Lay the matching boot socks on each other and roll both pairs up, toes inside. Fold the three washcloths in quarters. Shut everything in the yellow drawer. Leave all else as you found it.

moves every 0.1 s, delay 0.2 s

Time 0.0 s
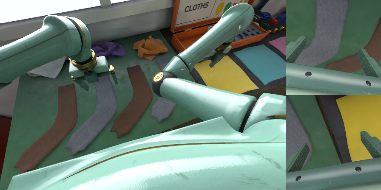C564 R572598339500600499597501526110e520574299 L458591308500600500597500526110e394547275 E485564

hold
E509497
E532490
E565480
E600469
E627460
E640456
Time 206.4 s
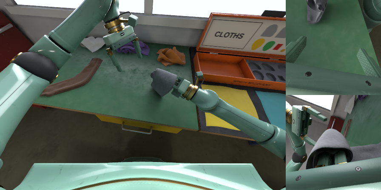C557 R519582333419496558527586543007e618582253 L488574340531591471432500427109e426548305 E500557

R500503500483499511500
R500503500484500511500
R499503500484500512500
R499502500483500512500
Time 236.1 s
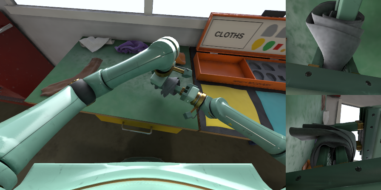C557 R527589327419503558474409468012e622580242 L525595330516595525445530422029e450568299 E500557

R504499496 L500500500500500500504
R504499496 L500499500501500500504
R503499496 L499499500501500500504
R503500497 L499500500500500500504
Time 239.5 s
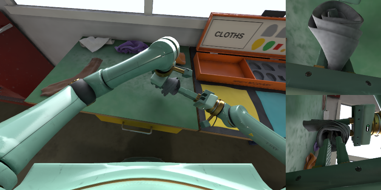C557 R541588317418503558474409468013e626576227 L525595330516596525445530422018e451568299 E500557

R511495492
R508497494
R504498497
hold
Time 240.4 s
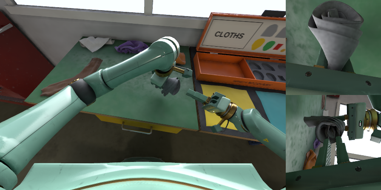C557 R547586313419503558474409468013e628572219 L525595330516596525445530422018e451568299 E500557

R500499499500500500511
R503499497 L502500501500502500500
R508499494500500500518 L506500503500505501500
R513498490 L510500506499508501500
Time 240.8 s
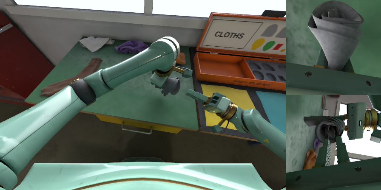C557 R548585313419503558474409468024e628572219 L525595330516596525445530422018e451568299 E500557

R516498488501500500519 L512500508499509502500
R517497488 L513500508499510502500
R517497489500500500509 L513500507499510502500
R513498491 L513500507499510502500
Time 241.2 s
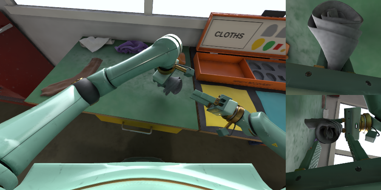C557 R552585309419503558474409468061e628570213 L529596333517596522437527428018e455566299 E500557

R509498493 L513501508499510502500
R505499497 L513501508499510501500
L513500507499510501500
L513499507499510502500
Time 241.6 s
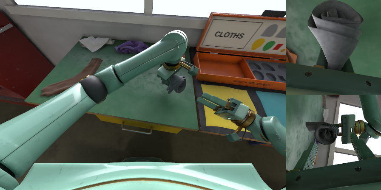C557 R558584305419503558474409468070e627567207 L534596336516597517426523437018e462563299 E500557

L513499508499510502500
R500499499 L513500509499510502500
L513501509499510502500
L511500507499509501500
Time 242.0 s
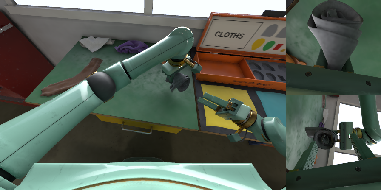C557 R559584305419503558474409468070e627567207 L540597339516598512417520448018e470558298 E500557

L512501502499510501500e513475501
L510501502500508501500e507460506
L504499505500504501500e503456506
L498498506e501472504
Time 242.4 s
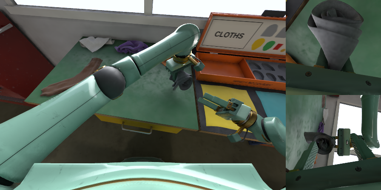C557 R559584305419503558474409468070e627567206 L545597342515599508410517460017e478550297 E500557

Le499490502
hold
hold
hold
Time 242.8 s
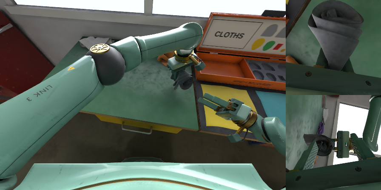C557 R559584305419503558474409468070e627567206 L546597344514599507408516463017e479538298 E500557

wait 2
L498501496500501500500
L496502491500502500500
L494503487500503500500
L493504484499503501500
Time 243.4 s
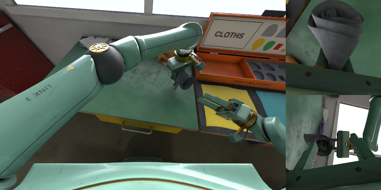C557 R559584305419503558474409468070e627567206 L546597343514599507408516463017e478538299 E500557

L493505483499503501500
L493505483499503501500
L493506483499503501500
L493508484499503501500
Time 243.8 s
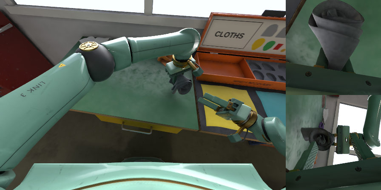C557 R559584305419503558474409468070e627567206 L544599337514599506407515467017e471540302 E500557

L495510487499503503500
L496511491498502504500
L495513494497501506500
L493515496497501507500
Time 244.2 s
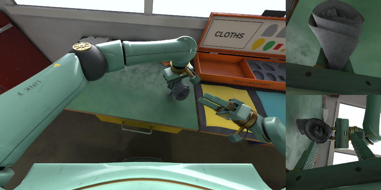C557 R559584305419503558474409468070e627567206 L541603331512599505405513470017e466541304 E500557

L490514497498501508500
L487512496498500508500
L485511495498500509500
L484510496498500508500
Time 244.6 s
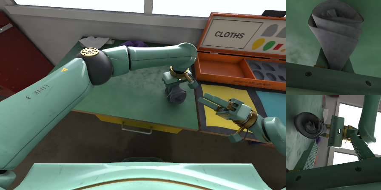C557 R559584305419503558474409468070e627567206 L538609329503600501404503471017e470544302 E500557

L486508496498500507500
L489505497499500505500
hold
L498501499
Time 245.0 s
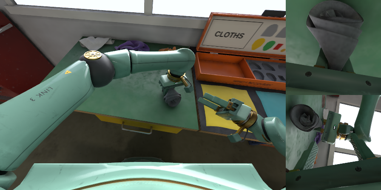C557 R559584305419503558474409468070e627567206 L532613327492600498405492471017e470545302 E500557

hold
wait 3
L500500499499500500514
L500499499499500500517
L499499500500501499500
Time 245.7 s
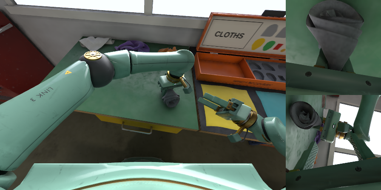C557 R559584305419503558474409468070e627567206 L531614327490599498405490471017e470545302 E500557

L499498501501501499511
L500498501500500498500
L500499500500500498511
hold
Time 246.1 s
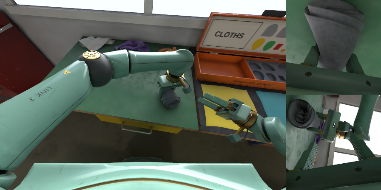C557 R559584305419503558474409468070e627567206 L530613327491600498405491471046e469545302 E500557

L500499499500500500511
L500499500
L500499500500500500511
hold
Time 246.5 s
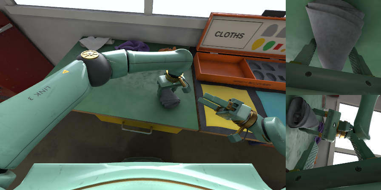C557 R559584305419503558474409468070e627567206 L531613327493600498405492471068e468545302 E500557

L500500500500500500511
hold
L500500499500500500506
hold
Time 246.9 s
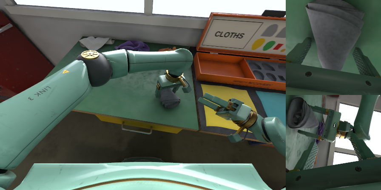C557 R559584305419503558474409468070e627567206 L531613327493600497405492471090e468545302 E500557

hold
hold
L499492500
L499483500501500499500e494487504
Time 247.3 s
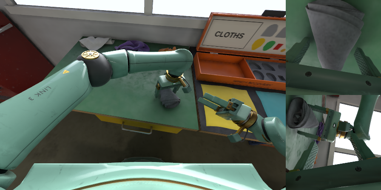C557 R559584305419503558474409468070e627567206 L531613327493600497405492471096e468545302 E500557

L498475500501500497500e489482506
L497472499501500497500
L498469498501500497500
L498469499501499497503
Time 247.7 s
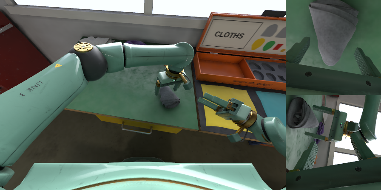C557 R559584305419503558474409468070e627567206 L530606327495600499404495471096e466541304 E500557

L494472502501497497500
L488478504500495498491
L482483507500491499500
L479488509500488500496
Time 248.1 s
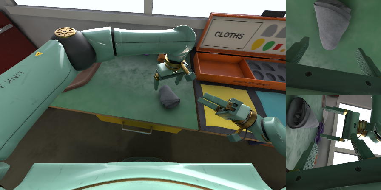C557 R559584305419503558474409468070e627567207 L528594328499600501405500468098e460534306 E500557

L476491510500486500500
L475492511499486500496
L474492512499486500500
L475492511500486501500
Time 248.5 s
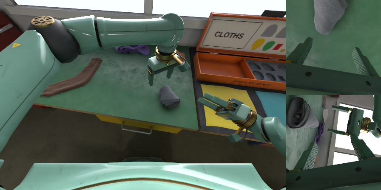C557 R559584305419503558474409468070e627567206 L519589331500600501412501452081e452529308 E500557

L480493509500489501500
L486496506500492500500
L493498503500496500500
L498499500500499500503
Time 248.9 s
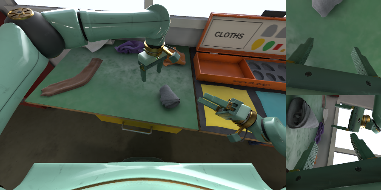C557 R559584305419503558474409468070e627567206 L510586336500600500422500437081e444526308 E500557

hold
L500500499500500500496
hold
hold
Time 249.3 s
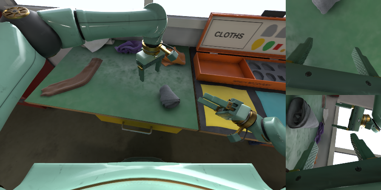C557 R559584305419503558474409468070e627567206 L509586336500600500423500436084e442526308 E500557

L500499500
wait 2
R495497502500501501503
R489494504501503501496
R483491507502505501500
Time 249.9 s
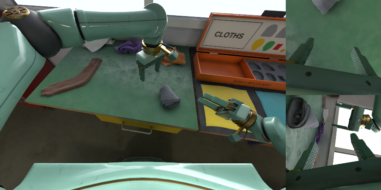C557 R559584305419503559474409468071e627567206 L509586336500600500424500436080e442526308 E500557

R480489508502506502500
R479488508502507502497
R478488509501507502495
R478489509501507502500
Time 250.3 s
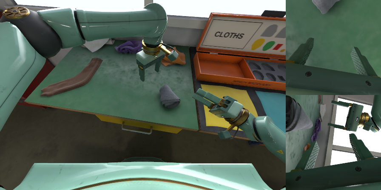C557 R551580309423499564474409468063e626570209 L509586336500600500424500436080e442526308 E500557

R479490508502507502500
R483491506502505501500
R488493504501504501500
hold
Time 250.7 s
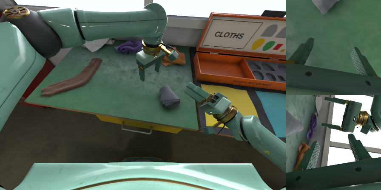C557 R542576312430495571474409468061e625575215 L509586336500600500424500436080e442526308 E500557

R498499500500501500503
R500499499500500500500
R500499499500500500496
hold
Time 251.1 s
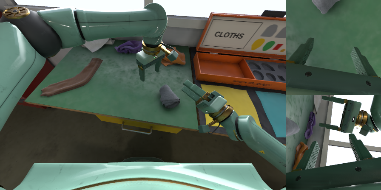C557 R540575313432495573473409469064e625576218 L509586336500600500424500436080e442526308 E500557

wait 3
R499500500
R499500501
hold
hold
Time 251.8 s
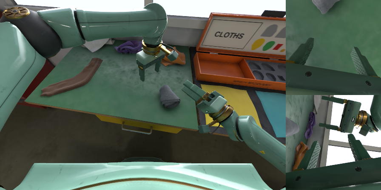C557 R540575313432495573473409469060e625576218 L509586336500600500424500436080e442526308 E500557

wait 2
R500500499502500498500
R500499499504500496500
R500499500507500493500
R500499500510501490500
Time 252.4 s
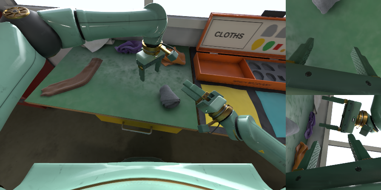C557 R540575313432495573472409468060e625576218 L509586336500600500424500436080e442526308 E500557

R500500500513501487500
R500500499515501484500
R500499499518502480500
R500499500521502477500
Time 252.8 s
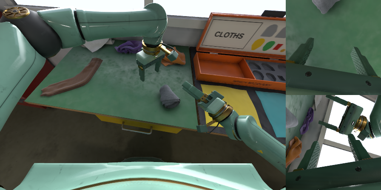C557 R540575313432494573460419456060e625577218 L509586336500600500424500436080e442526308 E500557

R499499500524502475500
R499500500527502472500
R500499499529502469500
R500499499531503467500
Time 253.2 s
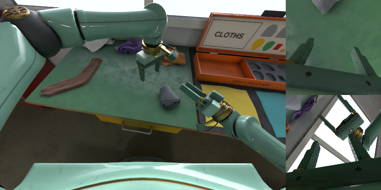C557 R540575314432494573438452438060e625576218 L509586336500600500424500436080e442526308 E500557

R500499499534503464500
R499500499537503461500
R499500499539503459500e499501500
R500499499540503457500
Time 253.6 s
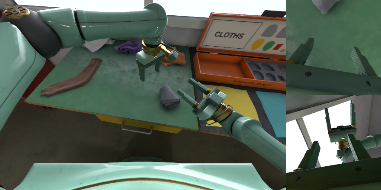C557 R540574313432493573427517434060e625576218 L509586336500600500424500436080e442526308 E500557

R500499500542504456500
R499499500544504454500
R499499499546504451500
R500500499548504449500
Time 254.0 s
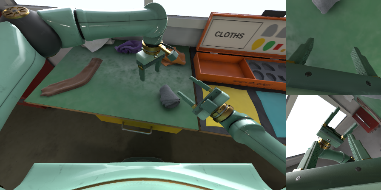C557 R540574313431493572459586469060e624577217 L509586336500600500424500436080e442526308 E500557

R500500499549504449500
R499500499551504447500
R499500499551505445500
R499500499552505444500
